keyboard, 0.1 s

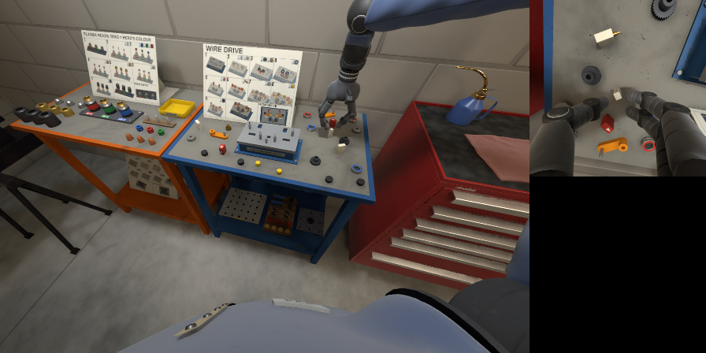R 278 470 665, 0 100 0, -99 0 11, 27, tips 0 -26 176, 15 24 178, -15 24 178. Base. Camera 536, 0 77 63, 100 0 0

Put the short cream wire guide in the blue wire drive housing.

> d1 f5
